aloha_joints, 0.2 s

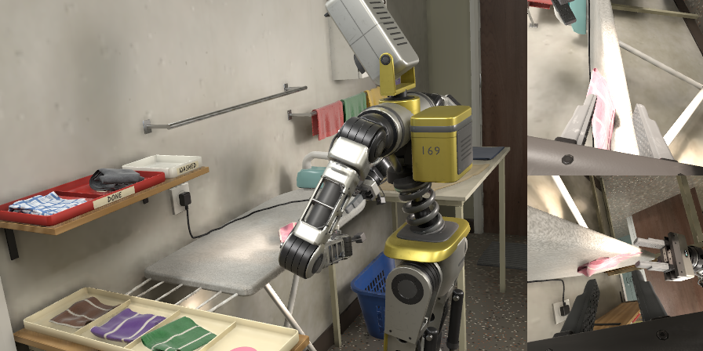R joints 11 82 -56 122 155 -21 -111, 313 -180 935, 31 84 -45, -94 35 0, 40. L joints 20 40 -87 115 -63 -36 -6, 315 -17 882, 68 -70 -24, -4 29 -96, 44. Torso joints 490. Base. Camera -522 1469 1513, 55 -80 -24, -83 -54 -10
[0.341, 0.706, -1.525, 2.010, -1.098, -0.622, -0.104, 0.40, 0.186, 1.437, -0.975, 2.122, 2.704, -0.365, -1.939, 0.36, 0.490, 0.000, 0.000, 0.000]

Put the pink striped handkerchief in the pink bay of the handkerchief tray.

[0.346, 0.702, -1.524, 2.008, -1.089, -0.621, -0.110, 0.40, 0.074, 1.409, -0.913, 2.101, 2.863, -0.371, -2.138, 0.36, 0.490, 0.000, 0.000, 0.000]
